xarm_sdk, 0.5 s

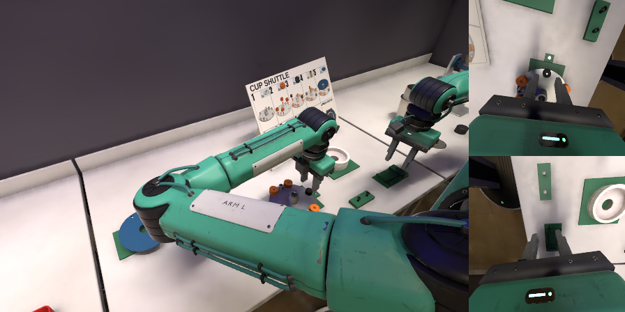R 360 -203 980, 0 0 -100, 98 17 0, 36. L 438 49 939, 1 -17 -98, -100 -9 0, 34. Base. Camera 78 487 1471, 68 -36 -64, -47 -88 0
right.set_servo_cartesian([360.2, -203.1, 979.9, -180.0, 0.0, 99.9])
right.set_gripper_position(281)
left.set_servo_cartesian([438.2, 49.1, 938.7, 179.9, -10.0, -85.1])
left.set_gripper_position(262)
base.move(0.0, 0.0, 0.0)

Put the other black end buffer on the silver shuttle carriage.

right.set_servo_cartesian([360.0, -202.5, 980.1, -180.0, 0.1, 100.0])
left.set_servo_cartesian([424.6, 132.1, 954.1, 180.0, -7.3, -83.5])
